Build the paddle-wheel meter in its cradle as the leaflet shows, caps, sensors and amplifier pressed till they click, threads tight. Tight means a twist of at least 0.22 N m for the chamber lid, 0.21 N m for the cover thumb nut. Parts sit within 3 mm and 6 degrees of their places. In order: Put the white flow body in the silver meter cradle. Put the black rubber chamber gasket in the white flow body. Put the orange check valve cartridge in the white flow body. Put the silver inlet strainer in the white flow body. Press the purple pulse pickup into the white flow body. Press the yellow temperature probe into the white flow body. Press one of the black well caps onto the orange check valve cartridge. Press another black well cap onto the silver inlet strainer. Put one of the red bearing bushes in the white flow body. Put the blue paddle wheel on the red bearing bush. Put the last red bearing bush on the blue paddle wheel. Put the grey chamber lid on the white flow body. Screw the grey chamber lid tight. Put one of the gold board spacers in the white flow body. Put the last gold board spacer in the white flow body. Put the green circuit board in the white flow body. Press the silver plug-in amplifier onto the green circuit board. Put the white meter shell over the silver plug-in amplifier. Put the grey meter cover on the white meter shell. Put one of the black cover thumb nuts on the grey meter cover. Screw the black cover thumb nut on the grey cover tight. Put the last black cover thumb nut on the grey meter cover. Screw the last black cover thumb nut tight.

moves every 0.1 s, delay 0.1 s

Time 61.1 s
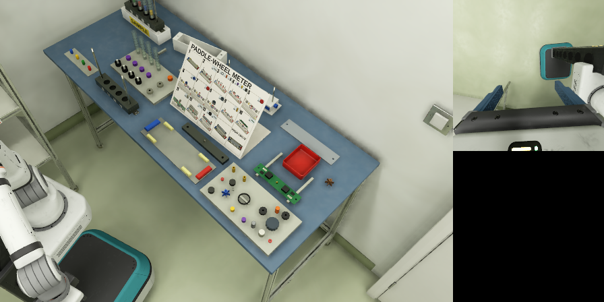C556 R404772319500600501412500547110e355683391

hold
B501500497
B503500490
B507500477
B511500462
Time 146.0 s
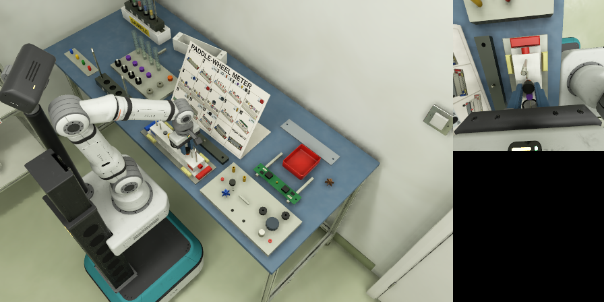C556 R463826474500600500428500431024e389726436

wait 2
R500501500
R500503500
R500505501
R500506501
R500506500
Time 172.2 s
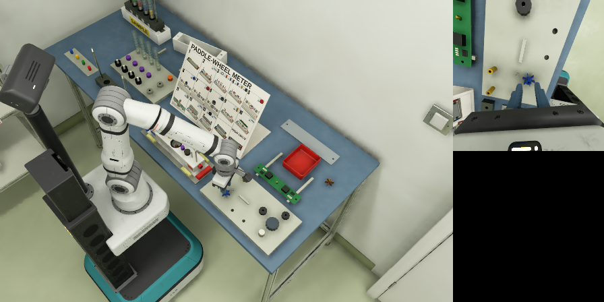C556 R501827434500600501454500411025e420725444

hold
hold
R500500500
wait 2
R500507500
R500514500
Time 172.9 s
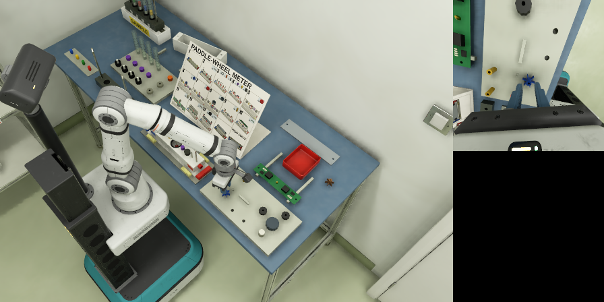C556 R501828434500600500454500411025e420725444

R500515500
R500510500
hold
hold
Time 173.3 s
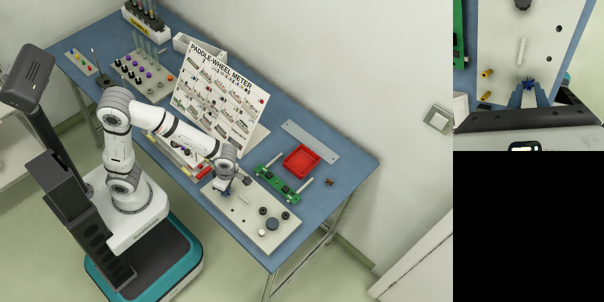C556 R501833434500600500454500411025e422725443

R500500500
R500500500500500500484
hold
hold
hold
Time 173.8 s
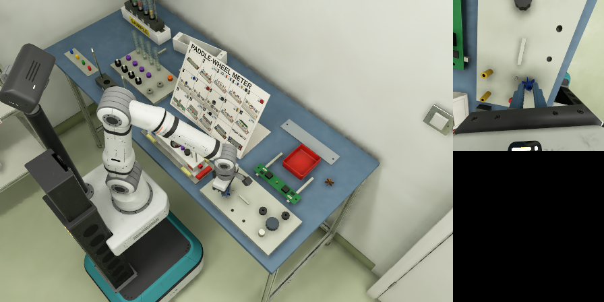C556 R501833434500600500454500411013e423725443

hold
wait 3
R500494500
R499485500
R497471502500501500500
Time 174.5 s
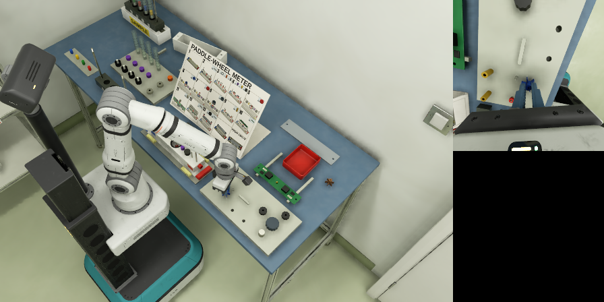C556 R501832434500600500454500411011e422725443

R494461506500502500500
R488455513500503500500
R482455519500504500500
R476459525500506500500
